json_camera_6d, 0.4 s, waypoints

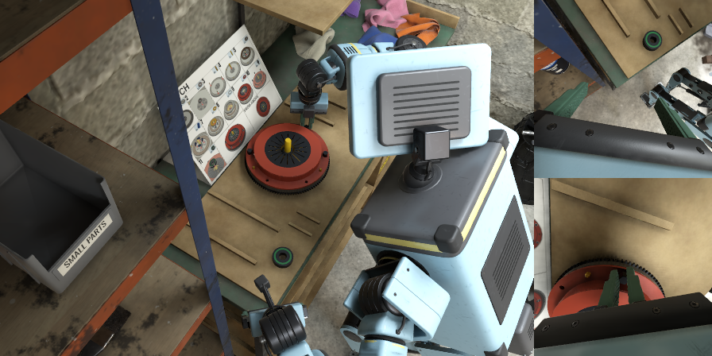R 126 -171 1539, 0 57 82, 100 4 -2, 14. L 11 305 1107, -9 11 99, 98 -16 11, 110. Base. Camera 1237, 0 -57 -82
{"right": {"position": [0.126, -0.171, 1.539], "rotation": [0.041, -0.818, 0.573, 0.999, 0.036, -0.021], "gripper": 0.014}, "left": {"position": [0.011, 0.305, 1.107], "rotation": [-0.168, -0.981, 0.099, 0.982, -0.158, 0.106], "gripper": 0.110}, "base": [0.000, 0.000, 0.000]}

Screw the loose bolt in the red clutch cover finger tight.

{"right": {"position": [0.128, -0.170, 1.538], "rotation": [0.295, -0.783, 0.548, 0.956, 0.244, -0.165], "gripper": 0.000}, "left": {"position": [0.011, 0.305, 1.107], "rotation": [-0.168, -0.981, 0.099, 0.982, -0.158, 0.106], "gripper": 0.110}, "base": [0.000, -0.001, -0.001]}
